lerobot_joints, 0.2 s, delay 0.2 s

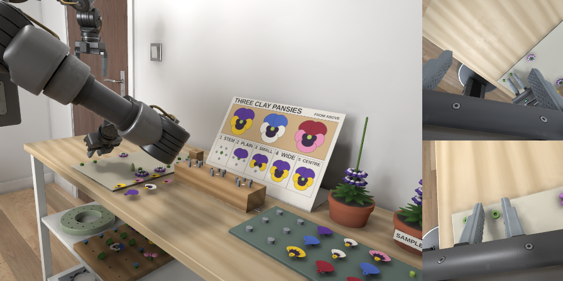R joints 51 26 -70 109 -51 -21 -114, 453 27 45, 13 72 -68, 98 -17 0, 26. L joints 125 18 -120 82 -78 35 168, 583 214 316, 0 0 -100, 34 -94 0, 110. Torso joints 709. Base. Camera -183 -893 399, 81 53 -26, 56 -82 6
{"right_j1.pos": 51.3, "right_j2.pos": 26.3, "right_j3.pos": -70.4, "right_j4.pos": 109.0, "right_j5.pos": -50.9, "right_j6.pos": -21.4, "right_j7.pos": -114.5, "right_grip.pos": 23, "left_j1.pos": 124.8, "left_j2.pos": 18.5, "left_j3.pos": -120.2, "left_j4.pos": 82.0, "left_j5.pos": -77.7, "left_j6.pos": 34.9, "left_j7.pos": 167.9, "left_grip.pos": 100, "t1.pos": 709.1, "forward.pos": 0.0, "left.pos": 0.0, "turn_left.pos": 0.0}

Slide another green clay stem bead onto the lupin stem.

{"right_j1.pos": 49.3, "right_j2.pos": 26.0, "right_j3.pos": -71.1, "right_j4.pos": 106.6, "right_j5.pos": -48.5, "right_j6.pos": -21.3, "right_j7.pos": -118.2, "right_grip.pos": 23, "left_j1.pos": 124.8, "left_j2.pos": 18.5, "left_j3.pos": -120.2, "left_j4.pos": 81.9, "left_j5.pos": -77.7, "left_j6.pos": 34.9, "left_j7.pos": 167.9, "left_grip.pos": 100, "t1.pos": 709.2, "forward.pos": 0.0, "left.pos": 0.0, "turn_left.pos": 0.0}
